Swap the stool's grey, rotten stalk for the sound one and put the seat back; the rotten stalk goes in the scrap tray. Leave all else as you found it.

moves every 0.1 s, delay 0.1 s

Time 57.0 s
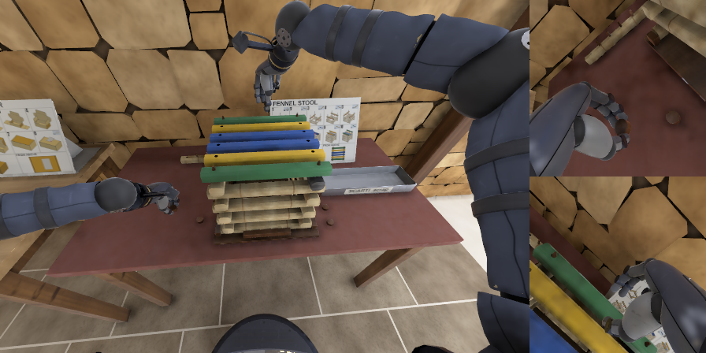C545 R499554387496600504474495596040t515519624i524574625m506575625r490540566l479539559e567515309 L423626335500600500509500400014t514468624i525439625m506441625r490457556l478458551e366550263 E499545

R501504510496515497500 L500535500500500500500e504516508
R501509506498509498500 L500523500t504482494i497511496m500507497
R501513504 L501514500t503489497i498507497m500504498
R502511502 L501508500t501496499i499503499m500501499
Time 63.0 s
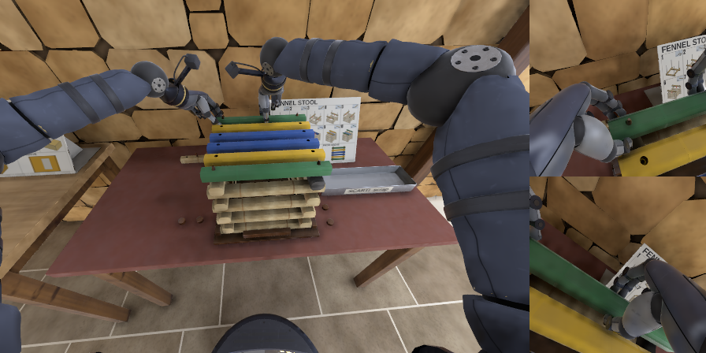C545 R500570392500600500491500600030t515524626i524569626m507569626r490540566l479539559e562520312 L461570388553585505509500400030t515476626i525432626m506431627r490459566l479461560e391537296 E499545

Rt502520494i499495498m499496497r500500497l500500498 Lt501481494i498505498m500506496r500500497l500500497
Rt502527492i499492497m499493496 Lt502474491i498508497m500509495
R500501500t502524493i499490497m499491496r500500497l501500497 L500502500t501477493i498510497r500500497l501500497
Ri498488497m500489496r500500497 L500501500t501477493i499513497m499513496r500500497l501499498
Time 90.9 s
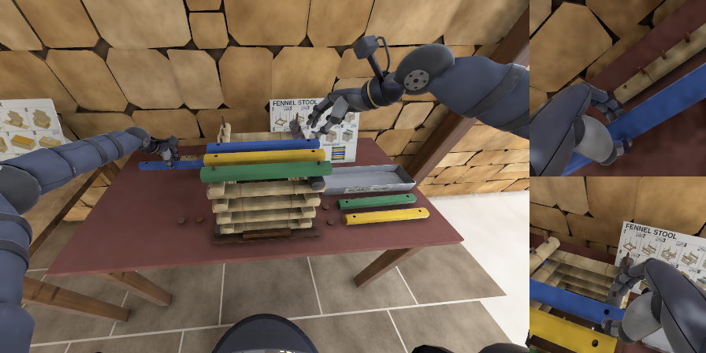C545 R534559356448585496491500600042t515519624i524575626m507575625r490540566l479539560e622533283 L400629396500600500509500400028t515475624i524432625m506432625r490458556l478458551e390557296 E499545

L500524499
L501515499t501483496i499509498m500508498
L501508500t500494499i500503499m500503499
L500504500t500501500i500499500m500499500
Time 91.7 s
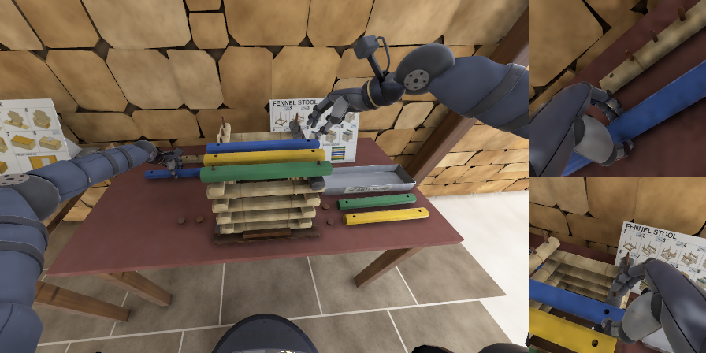C545 R534559356448585496491500600042t515519624i524575626m507575625r490540566l479539560e622533283 L400637396500600500509500400036t515480624i524428625m506428625r490458556l478458551e392561297 E499545

Lm500497500r500501504l500501503
Lr500502507l501502506
L500500500r500500504
L500494500r500499503l500500503
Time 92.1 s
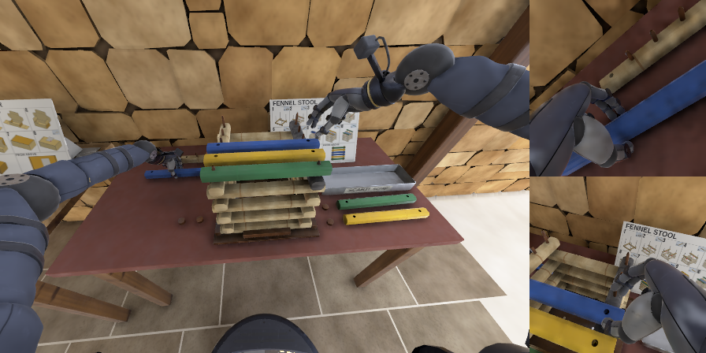C545 R534559356448585496491500600042t515519624i524575626m507575625r490540566l479539560e622533283 L400637396500600500509500400041t515481624i524425625m506425625r490459563l479461557e392561297 E499545

L500485500r500500502l500500502
L500470500
L500456499e491477495
Re500499500 L499448499r500501501l501500501e492472494
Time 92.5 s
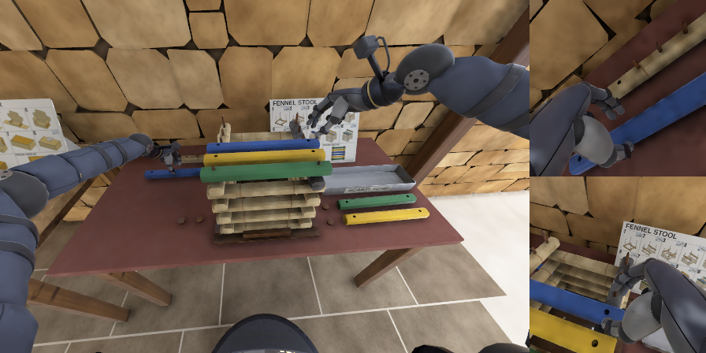C545 R534559356448585495491500600042t515519624i524575626m507575625r490540566l479539560e622534283 L400625396500600500509500400042t515482624i524425625m506425625r490459564l478461559e389555295 E499545

L500446500e494474494
L500446500r500501501e496477495
L501446500r500500501e498478496
L501446499e500478498
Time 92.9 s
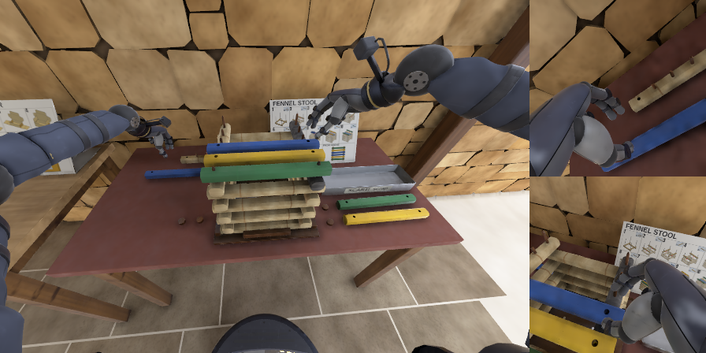C545 R534559356448585495491500600042t515519624i524575626m507575625r490540566l479539560e622534283 L400601396500600501509501400042t515482624i524425625m506425625r490460566l479461559e387545293 E499545

L503446498e502477499
L507446496e503477499
L512447495e504477498
L520451492e505478499
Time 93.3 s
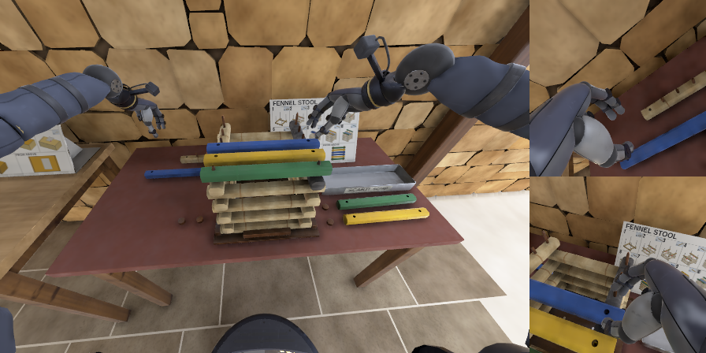C545 R534559356448585496491500600042t515519624i524575626m507575625r490540566l479539560e622533283 L402577394500600500509500400042t515482624i524425625m506425625r490460566l479461560e387535292 E499545

L527455490e506478498
L533461486
L539468483
L544477480
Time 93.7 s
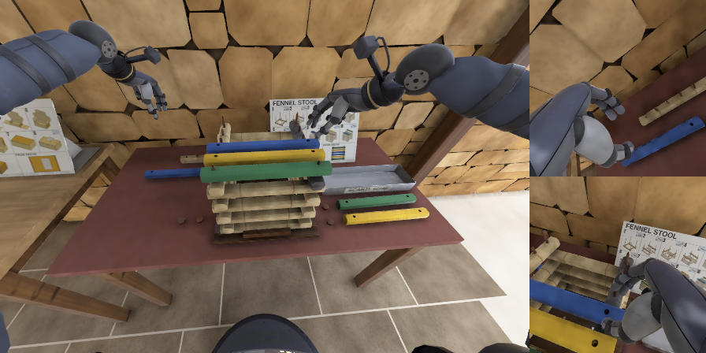C545 R534559356448585495491500600042t515519624i524575626m507575625r490540566l479539560e622533283 L416560389500600501509501400042t515482624i524425625m506425625r490460566l479461560e389526290 E499545

L547484478e506484498
L548491478e507485499
L549495477e509487502
L550499477e511489504
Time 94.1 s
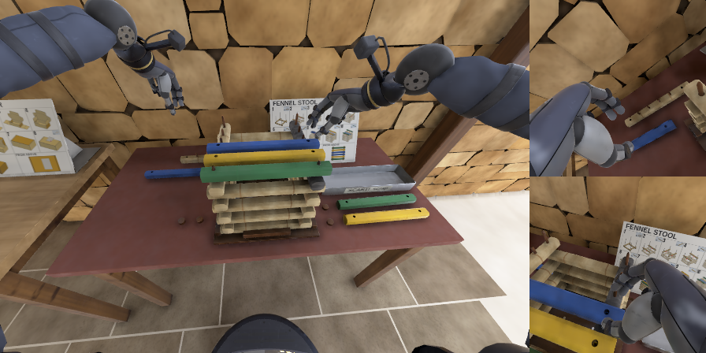C545 R534559356448585496491500600042t515519624i524575626m507575625r490540566l479539560e622534283 L437555379500600501509501400042t515482624i524425625m506425625r490460566l479461560e392520290 E499545

L551500477e514489505
L551501477e517488507
L551501478e520488508
L551501477e523488509
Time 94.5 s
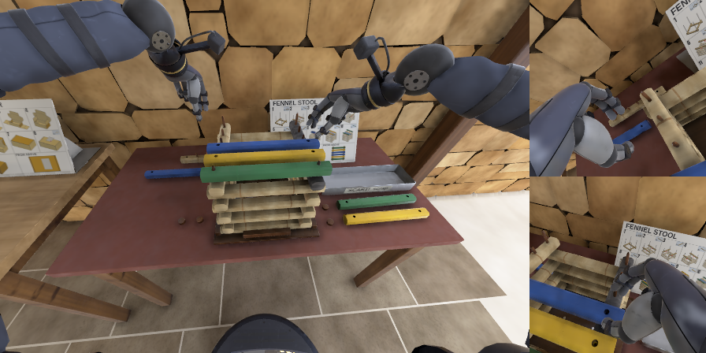C545 R534559356448585496491500600042t515519624i524575626m507575625r490540566l479539560e622533283 L459555369500600501509501400042t515482624i524425625m506425625r490460566l479461560e399515293 E499545

L550502476e525488509
L550501476e528487509
L550501477e530488509
L548502478e531490509
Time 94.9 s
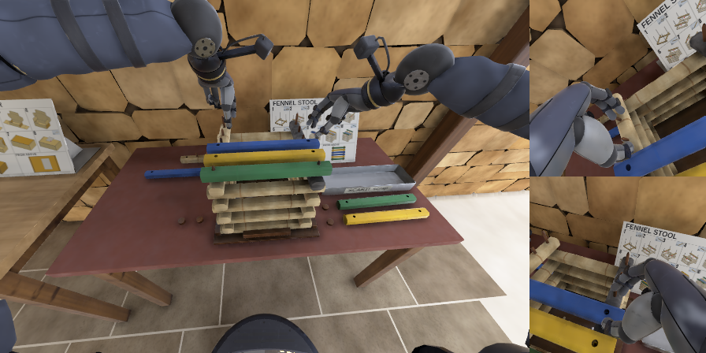C545 R534559356448585496491500600042t515519624i524575626m507575625r490540566l479539560e622533283 L481555359500600500509500400042t515482624i524425625m506425625r490460566l479461560e411509297 E499545

L543504480e530492508
L529508487e521496506
L514511494
L504508498
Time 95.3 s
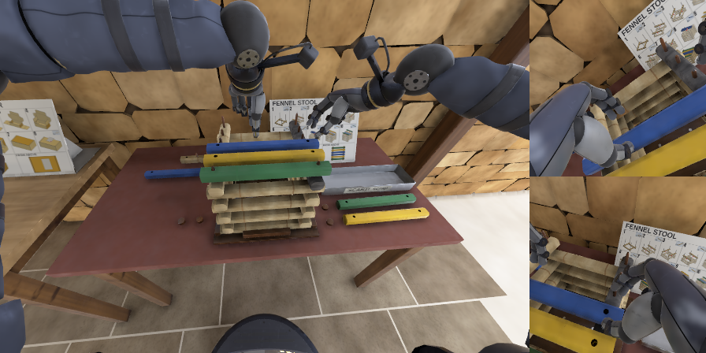C545 R533559356448585496491500600042t515519624i524575626m507575625r490540566l479539560e622534283 L494558353500600500509500400042t515482624i524425625m506425625r490460566l479461560e420507299 E499545

hold
L500501500
hold
R500502500 L500502500
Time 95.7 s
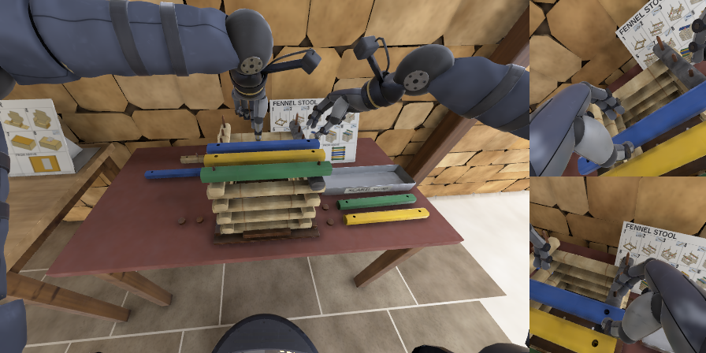C545 R534559356448585496491500600042t515519624i524575626m507575625r490540566l479539560e622534283 L495558353500600500509500400042t515482624i524425625m506425625r490460566l479461560e421508300 E499545

R500507500 L500507500
R499513499 L500513499
R500520499 L500521499
R500525499 L499526500
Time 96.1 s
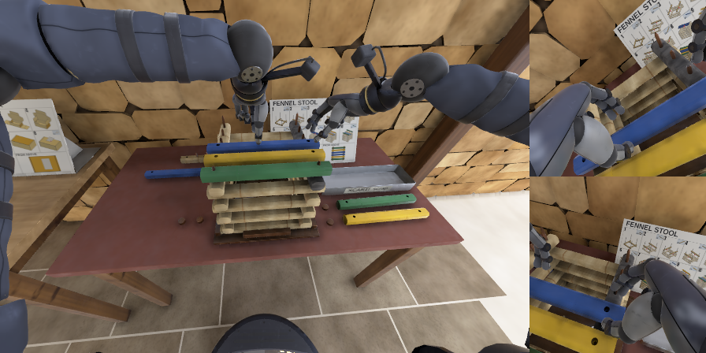C545 R533564356448585496491500600042t515519624i524575626m507575625r490540566l479539560e623535283 L495563353500600500509500400042t515482624i524425625m506425625r490460566l479461560e421510301 E499545

R500522500 L499522500
R500515501t500504500i500495500m500496500e501502499 L499514500t500496500i500504500m500504500
R500508500t499511500i500487500m500488500 L500508500t500489500i500512500m500512500
R500504499i500487500m500488500 L500504499t500489500i500512500m500512500
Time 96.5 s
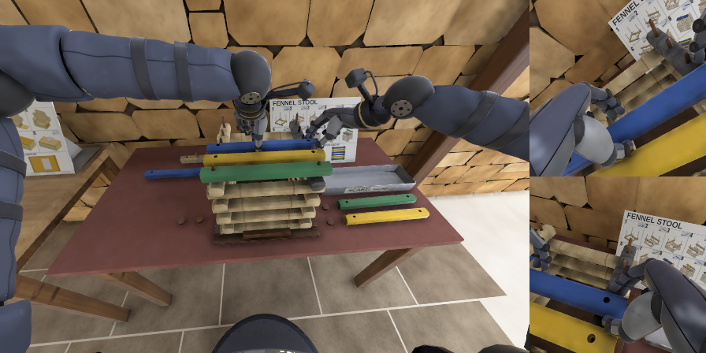C545 R534570356448585495491500600032t516523624i524570626m507570626r490540566l479539560e623537282 L495570353500600500509500400032t515477624i524429626m506430625r490460566l479461560e420512302 E499545

Rt499497500i500489500m500491500 Lt500503500i500513500m500509500
Rt501508498i499496498m499498498r500500499l500501499 Lt501492498i499503499m500503498r500500499l500500499
Rt501518495i498493497m499495496r500500497l500500497 Lt502481495i498505497m500505496r500500497l500500497
Rt502527492i498492496m499493496 Lt502472492i498507496m500507496
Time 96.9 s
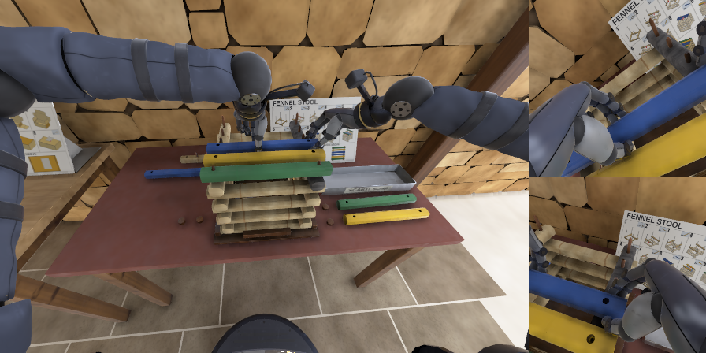C545 R534570356447585495491500600030t516523624i524567626m506567625r490540565l479539559e623537282 L495570353500600500509500400029t515478624i524433626m506433625r490460565l479461558e420512302 E499545

Rt502524493i498490497r500500497l501500497 Lt502475493i498509497r500500497l501500497
R500501500t502524493i498487496m500489496r500500497l501501497 Li498512497m499512496r500500497l501499498
R500497500 L500497501l501499498
R500492500r500500497l500500498 L500492500r500500497l500500498e501493497
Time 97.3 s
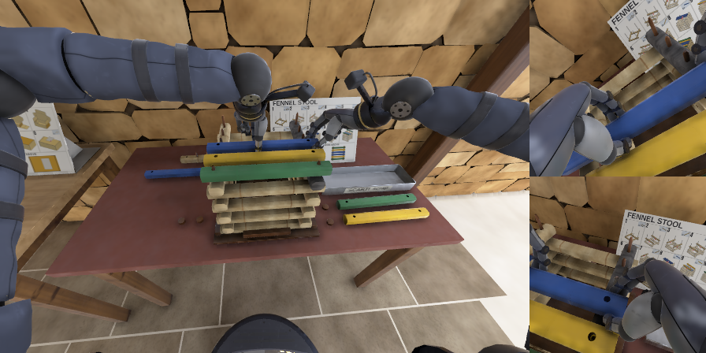C545 R534570356448585495491500600029t516524624i524568626m507568625r490540561l479540555e623537282 L495569353500600500509500400028t515475624i524432625m506432625r490460561l479460555e420512302 E499545

R500484500l500500498 L500484500e501490495
R500477500r500501497l500500498 L500478500r500499497l500500498
R499473500 L500473500
R499472500r500501498l500501498 L500472499
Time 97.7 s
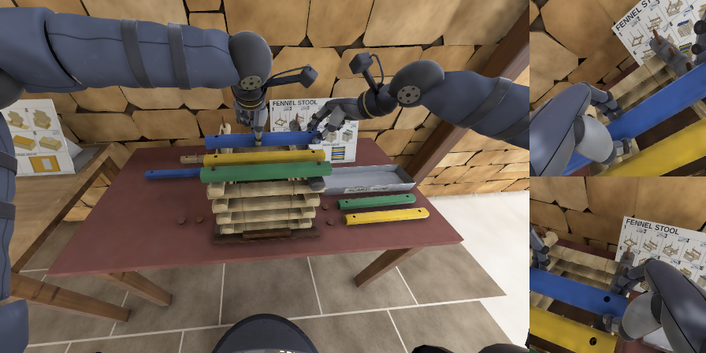C545 R534561356448585496492500600029t516524624i524568626m507568625r490541558l479540553e622534283 L495561353500600500509500400028t515476624i523432625m506432625r490459558l479460553e421509300 E499545

R500478499 L499478499r500499498l500499498
R500487499 L500486499
R500495500r499501499l500501499 L500494500
R500499500 Lr499498499l500499500
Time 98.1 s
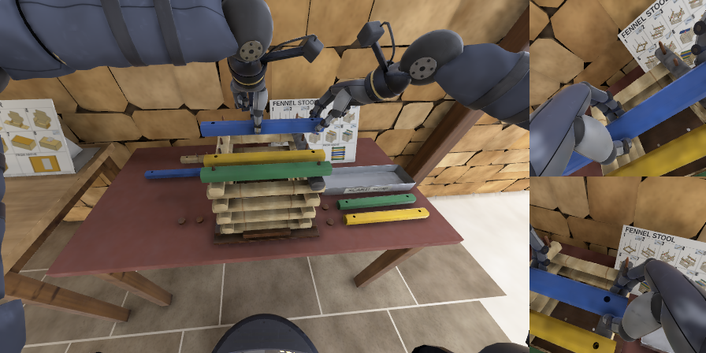C545 R533554356448585496491500600029t516524624i524568626m507568625r490541557l478541551e621532283 L495553353500600500509500400028t515476624i523432625m506432625r490458556l478459551e421507299 E499545

hold
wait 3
R501501500t501512497i499493498m499495498
Rt501500500i500499500m500499500
R502501500t500499500i500502500m500501500
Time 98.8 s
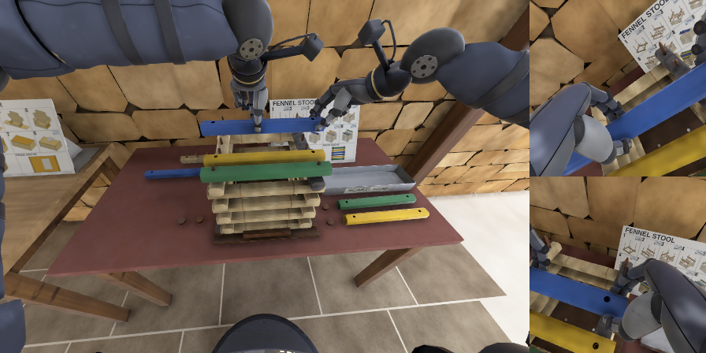C545 R534554356448585495491500600030t516523624i524568626m506568625r490542556l478541551e621532283 L495554353500600500509500400028t514476624i523432625m506432625r489457556l478458551e421507299 E499545

R503501500t500498500i500503500m500503500 L498501500
R508500501t499497500i500504500m500504500 L492501502
R513500501t499492500i500508500m500508500r500499502l500499501 L484501505
R519500497t499489500i500512500m500512500r501497503l501498505 L470501509e477503493
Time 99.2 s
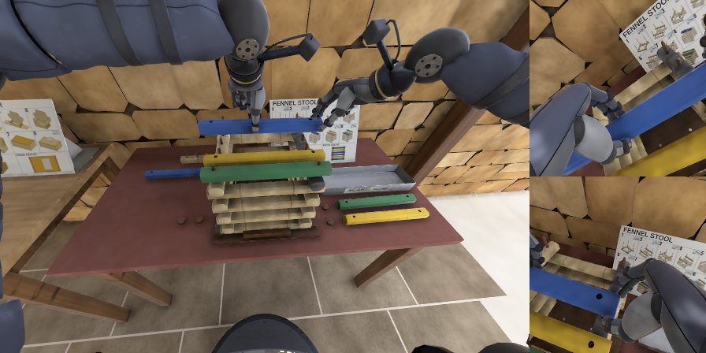C545 R537554357448585496491500600040t516519624i524574626m507574625r490542556l478541551e623533281 L491554354500600500509500400028t514476624i523432625m506432625r489457556l478458551e418507298 E499545

R522501492t500498500i500503500m500503500r500499506l500499504 L457500512e468506489
R515502484t500501500i500500499m499500500r500500504l500499503 L449499514e464510487
R506503478t500505500i500495500m500495500r500501506l501499505 L446500515e464512486
R499504477t500506500i500498500m500498500 L445500516e466512486
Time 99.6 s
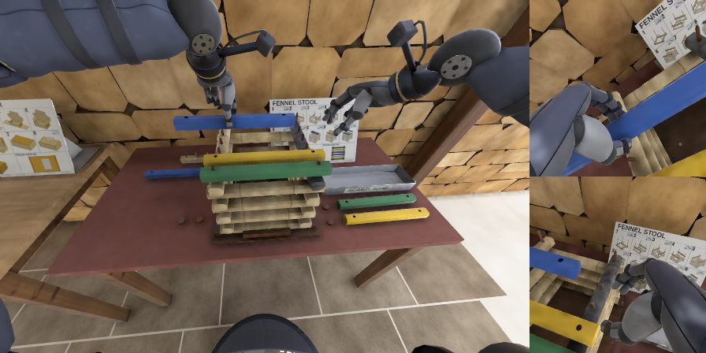C545 R544554351447585496492500600046t515516624i524577625m506577625r490540563l478539556e628535274 L471553360500600500509500400028t515476624i523432625m506432625r489457556l478458551e403511293 E499545

R494506479t500512499i499495500m500496499r500500501l501500502 L445499516e468513485
R487508486t500503500i500498500r500500501l500500501 L445499516e472513485
R481509493t500497500i500499500m500499500 L446501515e475514486
R480509497i500501500m500501501l500500501 L446501515e478513487
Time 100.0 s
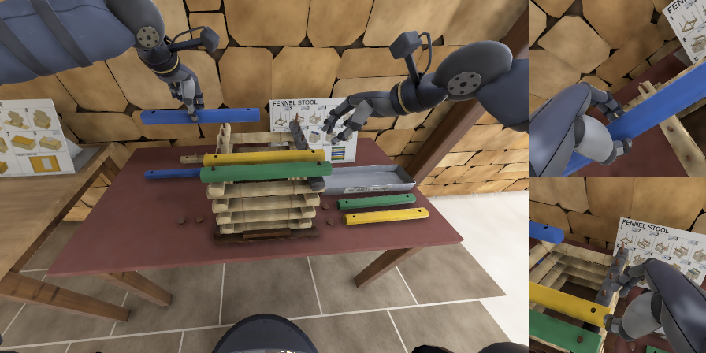C545 R539557344448585496492500600037t515522624i524574625m506574625r490540565l479539559e628536273 L447553367500600500509500400028t515476624i523432625m506432625r489457556l478458551e391517287 E499545

R484507499i500501500 L446501515e481512488
R492504499 L446501515e484512490
L447502515e486512491
L448508515e488513493
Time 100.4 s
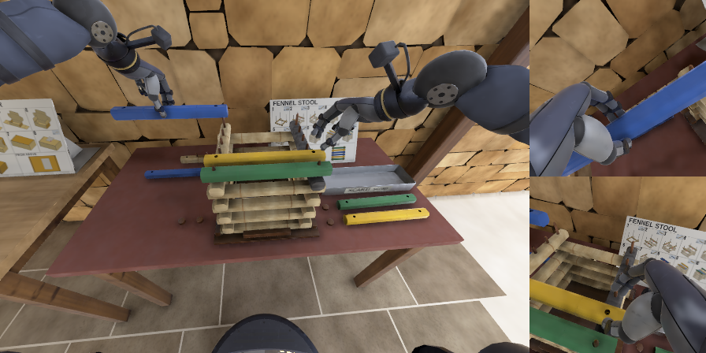C545 R534559344448585496491500600041t515519624i523575625m506575626r490540566l479539560e627535275 L424553373500600500509500400028t515476624i523432625m506432625r489457556l478458551e384522282 E499545

L450517515e490514496
L456530513e490517497
L465540511e490519497
L477549507e491520497
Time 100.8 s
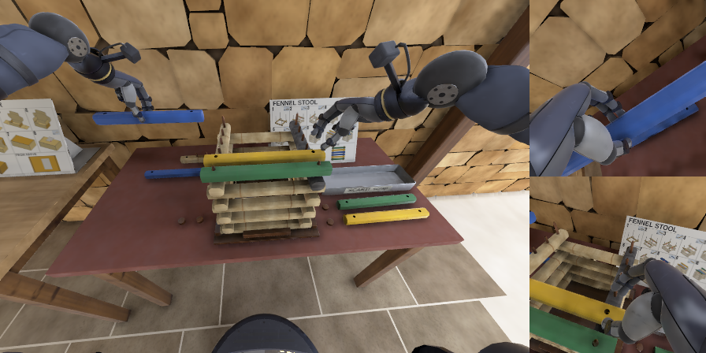C545 R535559344448585496491500600041t515519624i523575625m506575626r490540566l479539560e627535275 L405565379500600500509500400028t515476624i523432625m506432625r489457556l478458551e379530280 E499545

R500501500 L487554503e492519497
L495556500
L498555499
L500557499
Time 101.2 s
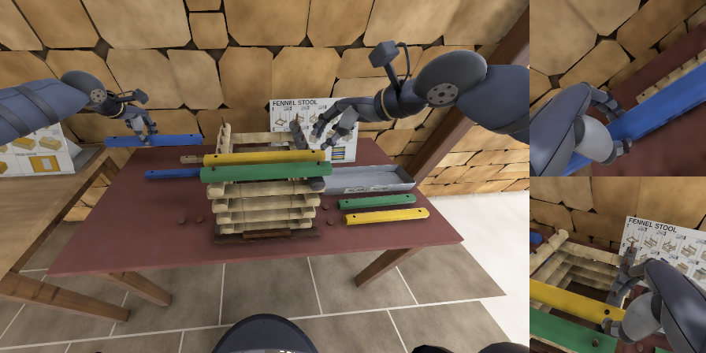C545 R534559344448585496491500600041t515519624i523575625m506575626r490540566l479539560e627535275 L401588380500600500509500400028t515476624i523432625m506432625r489457556l478458551e376538279 E499545

L500557500
L501558500e502517507
L501557500e503516507
L501556500e504517507
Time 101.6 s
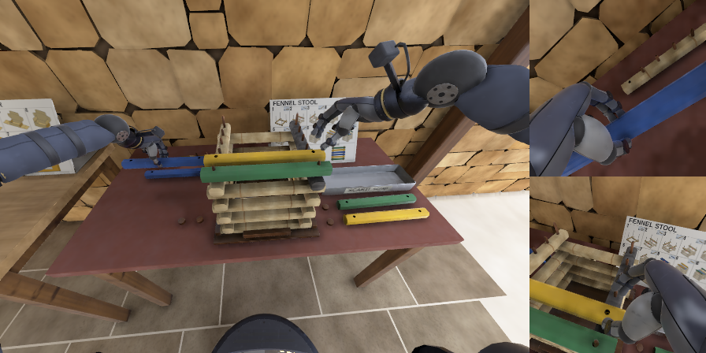C545 R534559344448585496491500600041t515519624i523575625m506575626r490540566l479539560e627535275 L401613380500600500509500400028t515476624i523432625m506432625r489457556l478458551e377546282 E499545

L500554499
L500546500
L500535500
L500523500
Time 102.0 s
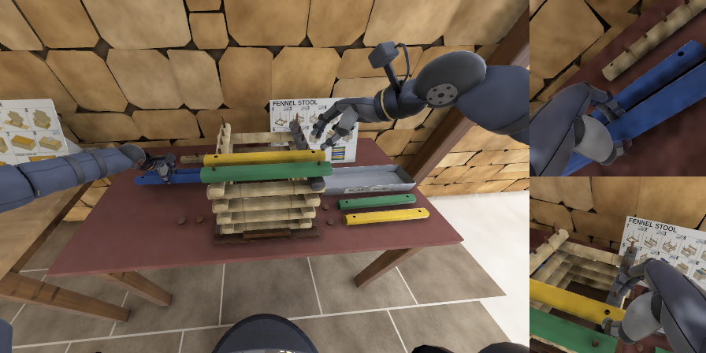C545 R534559344448585496491500600041t515519624i523575625m506575626r490540566l479539560e627535275 L401633380500600500509500400028t515476624i523432625m506432625r489457556l478458551e379554285 E499545

L500515500t501483496i500509498m500509497
L500508500t500494499i500503499m500503499
L500504500t500501500i500499500m500499500
Lt500502500i499497500m500498500
